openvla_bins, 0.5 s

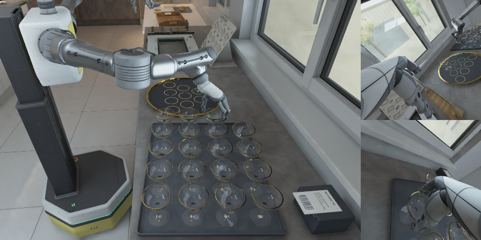R 145 -31 1066, 0 81 58, 81 34 -47, 81, tips 11 3 134, 25 99 136, 6 101 135, -11 100 131. L -227 -665 1484, 28 85 45, -87 3 49, 104, tips 9 10 133, 25 -112 135, 6 -113 135, -11 -113 131. Base. Camera 704, 0 -81 -58

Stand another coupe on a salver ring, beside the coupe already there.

128 128 128 128 128 128 153 128 137 128 127 122 128 128 126 128 128 127 128 128 128 128 128 128 128 255 128 128 128 128 128 128 128 128 128 128 128 128 128 128 128
